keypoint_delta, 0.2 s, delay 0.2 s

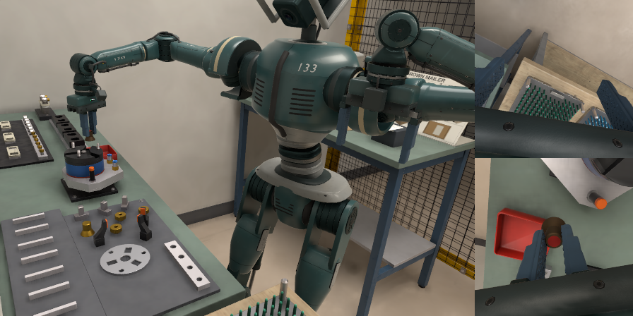R -443 410 1156, 0 100 0, -45 0 -89, 19. L 264 234 668, 0 100 0, 77 0 -64, 110. Base. Camera 536, 2 38 93, 100 -6 0

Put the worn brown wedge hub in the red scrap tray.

R485547578491500484508500518 L500500500 B500500500
